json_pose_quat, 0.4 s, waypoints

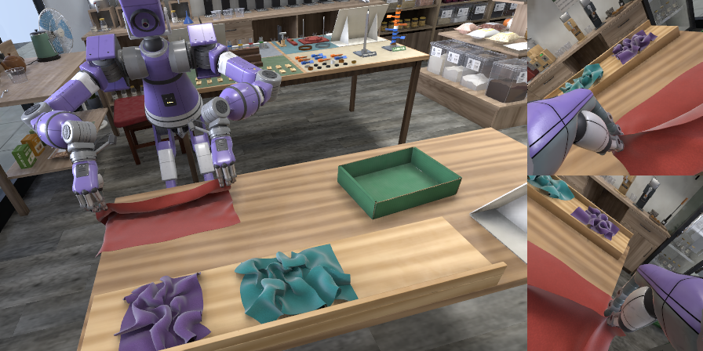R 630 -203 86, 4 0 -100, 100 0 4, 0, tips 14 43 124, 23 48 125, 3 49 125, -12 47 122. L 621 157 85, 5 -1 -100, -100 0 -5, 0, tips 14 -42 125, 22 -51 126, 3 -49 126, -13 -47 122. Base. Camera 1447 140 658, -81 14 -57, 22 97 -7
{"right": {"position": [0.630, -0.203, 0.086], "rotation": [0.015, 0.706, 0.708, 0.017], "gripper": 0.000, "thumb": [0.014, 0.043, 0.124], "index": [0.023, 0.048, 0.125], "middle": [0.003, 0.049, 0.125], "ring": [-0.012, 0.047, 0.122]}, "left": {"position": [0.621, 0.157, 0.085], "rotation": [0.015, -0.707, 0.707, -0.020], "gripper": 0.000, "thumb": [0.014, -0.042, 0.125], "index": [0.022, -0.051, 0.126], "middle": [0.003, -0.049, 0.126], "ring": [-0.013, -0.047, 0.122]}, "base": [0.000, 0.000, 0.000]}

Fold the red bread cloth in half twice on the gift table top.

{"right": {"position": [0.650, -0.202, 0.073], "rotation": [-0.009, 0.706, 0.708, -0.005], "thumb": [0.017, 0.061, 0.117], "index": [0.020, 0.037, 0.120], "middle": [0.004, 0.043, 0.122]}, "left": {"position": [0.639, 0.158, 0.071], "rotation": [-0.007, -0.707, 0.707, 0.005], "thumb": [0.017, -0.062, 0.118], "index": [0.020, -0.039, 0.121], "middle": [0.004, -0.042, 0.122]}}
